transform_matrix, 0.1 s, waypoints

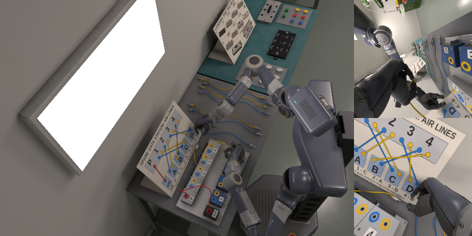R 526 -145 88, 7 25 -97, 98 -22 1, 9, tips 15 30 124, 15 64 126, 7 44 74, -10 40 66, -22 39 59. L 368 -24 181, 56 -74 -39, 77 63 -9, 0, tips 17 -35 107, 19 -55 108, 7 -45 63, -10 -43 56, -22 -42 51. Base. Camera 369 759 1633, 16 -53 -83, -98 -14 -11
right matrix: 0.207 0.976 0.068 0.526 0.944 -0.217 0.250 -0.145 0.259 0.013 -0.966 0.088; gripper: 0.009; thumb: 0.015 0.030 0.124; index: 0.015 0.064 0.126; middle: 0.007 0.044 0.074; ring: -0.010 0.040 0.066; little: -0.022 0.039 0.059
left matrix: -0.314 0.769 0.558 0.368 0.243 0.633 -0.735 -0.024 -0.918 -0.095 -0.386 0.181; gripper: 0.000; thumb: 0.017 -0.035 0.107; index: 0.019 -0.055 0.108; middle: 0.007 -0.045 0.063; ring: -0.010 -0.043 0.056; little: -0.022 -0.042 0.051
base: 0.000 0.000 0.000

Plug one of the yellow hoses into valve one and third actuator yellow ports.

right matrix: 0.174 0.982 0.072 0.518 0.903 -0.188 0.386 -0.163 0.393 -0.002 -0.920 0.076; middle: 0.007 0.044 0.073; ring: -0.010 0.040 0.065; little: -0.021 0.039 0.059
left matrix: -0.324 0.754 0.572 0.397 0.236 0.650 -0.723 -0.037 -0.916 -0.099 -0.388 0.231; gripper: 0.001; thumb: 0.018 -0.043 0.103; index: 0.020 -0.048 0.104; ring: -0.011 -0.043 0.056; little: -0.021 -0.041 0.051
